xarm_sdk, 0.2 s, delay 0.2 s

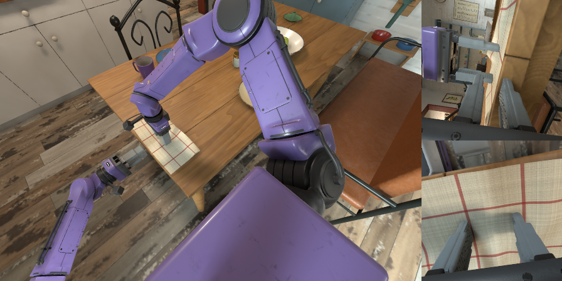R 511 -175 773, 0 0 -100, 100 0 0, 55. L 511 -77 770, 0 -100 0, 0 0 -100, 24. Camera 100 -49 1335, 39 -38 -84, -69 -72 0
right.set_servo_cartesian([510.6, -175.3, 773.5, 180.0, -0.2, 90.2])
right.set_gripper_position(494)
left.set_servo_cartesian([511.0, -77.0, 769.8, -89.9, 0.1, -180.0])
left.set_gripper_position(216)

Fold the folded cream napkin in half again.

right.set_servo_cartesian([510.6, -174.5, 771.3, 180.0, -0.4, 90.1])
right.set_gripper_position(498)
left.set_servo_cartesian([511.2, -79.2, 769.1, -90.1, 0.2, -180.0])
